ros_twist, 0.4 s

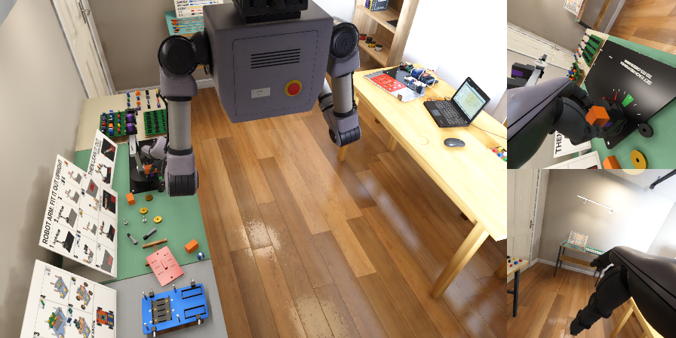R 473 -277 1246, 43 27 -86, 90 -22 38, 96, tips 15 -12 123, 26 105 124, 5 106 125, -16 106 122, -40 102 103. L 318 396 936, 2 44 -90, -100 -1 -3, 21, tips 15 -29 124, 22 -64 125, 5 -64 125, -12 -43 56, -28 -40 51. Base. Camera -834 262 1947, 70 -19 -69, -27 -96 0

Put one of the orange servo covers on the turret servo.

right_twist: {linear: {x: 0.000, y: 0.000, z: 0.000}, angular: {x: 0.00, y: 0.00, z: 0.00}}
right_gripper: {position: 0.096}
right_thumb: {thumb_x: 0.000, thumb_y: 0.000, thumb_z: 0.000}
right_index: {index_x: 0.000, index_y: 0.000, index_z: 0.000}
right_middle: {middle_x: 0.000, middle_y: 0.000, middle_z: 0.000}
right_ring: {ring_x: 0.000, ring_y: 0.000, ring_z: 0.000}
right_little: {little_x: 0.000, little_y: 0.000, little_z: 0.000}
left_twist: {linear: {x: -0.003, y: -0.001, z: -0.026}, angular: {x: 0.00, y: 0.00, z: 0.00}}
left_gripper: {position: 0.006}
left_thumb: {thumb_x: 0.000, thumb_y: 0.000, thumb_z: 0.000}
left_index: {index_x: 0.000, index_y: 0.000, index_z: 0.000}
left_middle: {middle_x: 0.000, middle_y: 0.000, middle_z: 0.000}
left_ring: {ring_x: 0.000, ring_y: 0.000, ring_z: 0.000}
left_little: {little_x: 0.000, little_y: 0.000, little_z: 0.000}
cmd_vel: {linear: {x: 0.000, y: 0.000}, angular: {z: 0.000}}
